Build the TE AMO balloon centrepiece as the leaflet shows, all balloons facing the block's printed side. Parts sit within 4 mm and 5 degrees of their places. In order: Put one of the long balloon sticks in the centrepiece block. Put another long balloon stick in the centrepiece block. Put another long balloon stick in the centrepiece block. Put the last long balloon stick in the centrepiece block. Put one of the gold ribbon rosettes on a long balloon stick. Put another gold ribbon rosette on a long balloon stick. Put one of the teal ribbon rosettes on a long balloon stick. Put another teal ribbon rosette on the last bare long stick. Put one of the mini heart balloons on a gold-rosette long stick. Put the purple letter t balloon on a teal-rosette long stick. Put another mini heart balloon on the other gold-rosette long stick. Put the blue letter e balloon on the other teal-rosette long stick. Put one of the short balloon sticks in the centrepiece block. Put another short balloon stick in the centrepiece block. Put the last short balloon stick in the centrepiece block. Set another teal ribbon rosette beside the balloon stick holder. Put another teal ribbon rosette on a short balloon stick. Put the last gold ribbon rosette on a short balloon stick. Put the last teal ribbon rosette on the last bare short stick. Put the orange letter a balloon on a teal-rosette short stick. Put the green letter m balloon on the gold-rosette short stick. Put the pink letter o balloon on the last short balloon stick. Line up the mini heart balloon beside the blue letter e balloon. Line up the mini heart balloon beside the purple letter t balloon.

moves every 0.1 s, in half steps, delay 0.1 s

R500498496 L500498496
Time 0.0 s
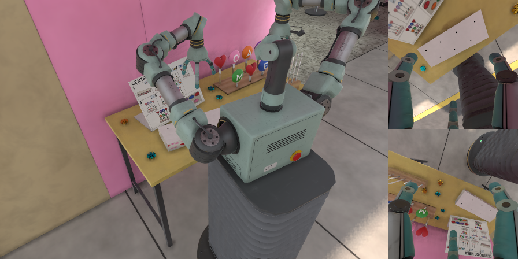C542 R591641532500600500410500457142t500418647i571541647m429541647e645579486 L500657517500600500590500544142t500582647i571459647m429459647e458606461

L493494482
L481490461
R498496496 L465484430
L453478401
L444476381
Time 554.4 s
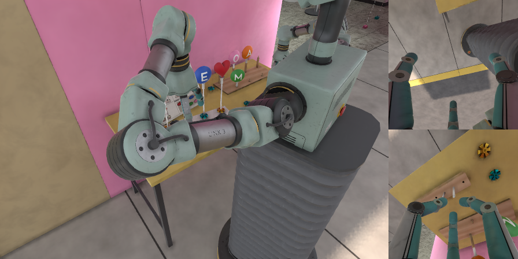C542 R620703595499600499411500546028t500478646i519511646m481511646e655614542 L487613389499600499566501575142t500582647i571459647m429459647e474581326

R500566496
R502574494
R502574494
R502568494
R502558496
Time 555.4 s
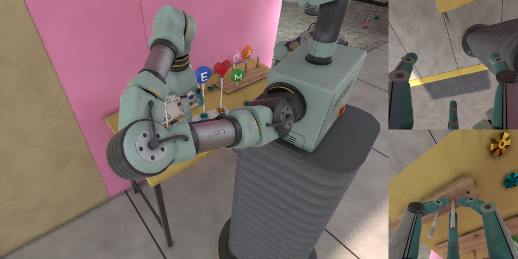C542 R619725594500600500411500545028t500478646i519511646m481511646e645623544 L487613389499600499566501575142t500582647i571459647m429459647e474581326

Rt500504500i496498500
R502498498t500504500i496498500m504498500
Rt500504500i496497500m504498500
Rt500504500i496497500m504498500
Rt500504500i496497500m504498500
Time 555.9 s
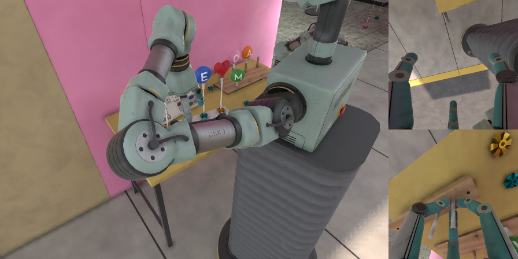C542 R619725594500600500411500545015t500485646i513508647m487508646e645623544 L487613389499600499566501575142t500582647i571459647m429459647e474581326

Rt500504500i496498500m504498500
Rt500504500i495498500m504497500
Rt500504500i495498500m504497500
Rt500504500i495497500m502499500
Rt500501500i498498499m502499499
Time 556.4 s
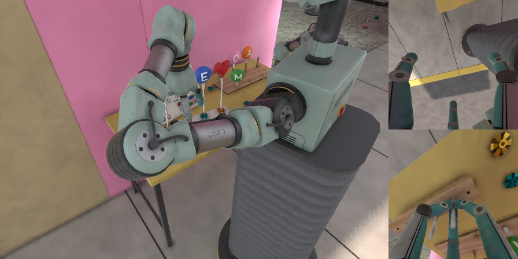C542 R619725594500600500411500545005t500490646i509505647m491505647e645623544 L487613389499600499566501575142t500582647i571459647m429459647e474581326

Rt500501499i497498498m503498498
hold
Ri497499498
Ri498499498
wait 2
R502478498
R502460500
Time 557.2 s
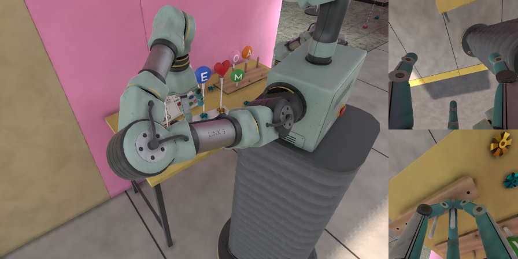C542 R619725594500600500411500545004t500490647i509505647m491505647e645623544 L487613389499600499566501575142t500582647i571459647m429459647e474581326

R502436500
R500422498
R496414494
R489414489
R479426483
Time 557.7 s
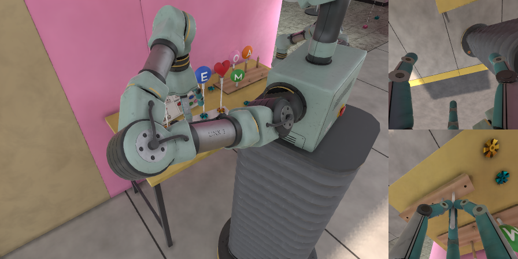C542 R619712594500600500411500545004t500490647i509505647m491505647e651617543 L487613389499600499566501575142t500582647i571459647m429459647e474581326

R475444480
R479464483
hold
R496492494
hold
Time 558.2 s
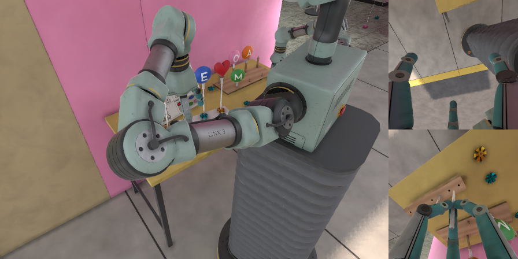C542 R615703592501600500411500545004t500490647i509505647m491505647e654613542 L487613389499600499566501575142t500582647i571459647m429459647e474581326

hold
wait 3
R483496481
R465496462e494492504
R442494440500502500500
R427494423
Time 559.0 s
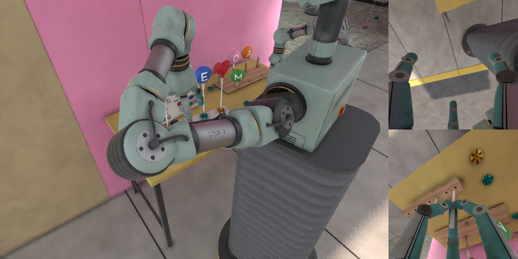C542 R612703588501600500411501545004t500490647i509505647m491505647e654613542 L487613389499600499566501575142t500582647i571459647m429459647e474581326

R412494412500504500500
R404494404
R402494404500504500500
R402494404
R402496406500504500500e437492522
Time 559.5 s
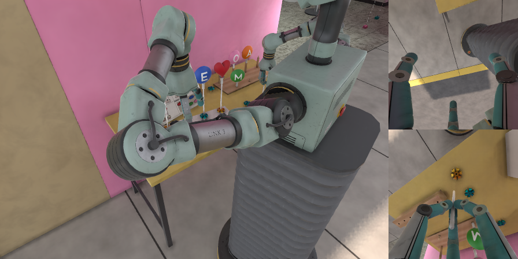C542 R593703571501600500412501547004t500490647i509505647m491505647e651612543 L487613389499600499566501575142t500582647i571459647m429459647e474581326

R402496404498504500500e427492523
R402496404498504500500e415490524
R400496404498504500500
R398494406500504500500
R396494409500504500500
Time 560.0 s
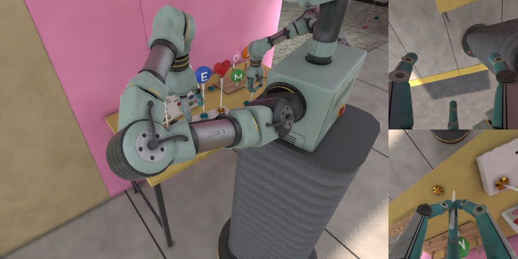C542 R573702552501600500413501549004t500490647i509505647m491505647e636610548 L487613389499600499566501575142t500582647i571459647m429459647e474581326

R394494411500504502500
R394496413500504502500
R392498415500504500500
R390500417500506500500
R388502419
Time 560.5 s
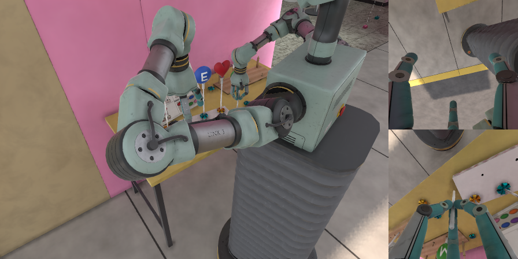C542 R548702534501600500415501552004t500490647i509505647m491505647e607610550 L487613389499600499566501575142t500582647i571459647m429459647e474581326

R387504421498506500500
R385504427
R386506435500506502500
R382506446
R379508454500504502500
